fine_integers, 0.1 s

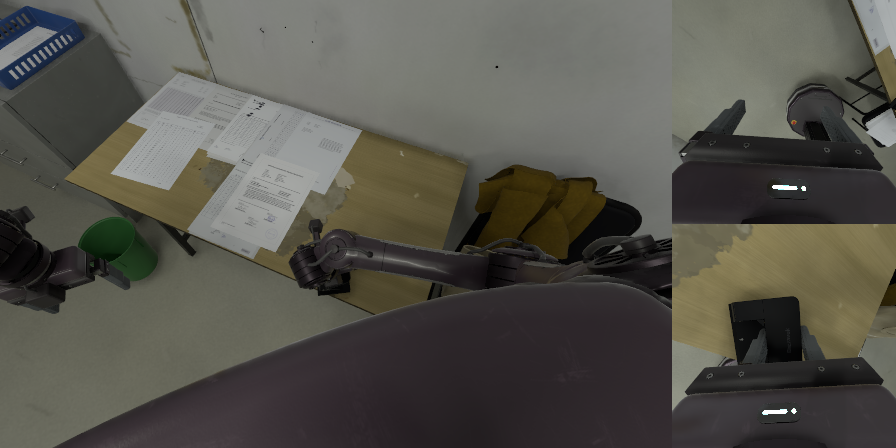R 402 -149 52, 25 -42 -87, -23 -90 37, 44. L 441 326 242, 0 0 -100, 0 -100 0, 110. Camera 117 -22 809, 46 -18 -87, -36 -93 0
40176,-14918,5222,26840,-2385,4116,4372,44068,32637,24217,31408,6,-36,11000

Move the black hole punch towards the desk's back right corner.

40243,-15052,5526,26855,-2389,4123,3042,44061,32636,24222,31409,9,-45,11000
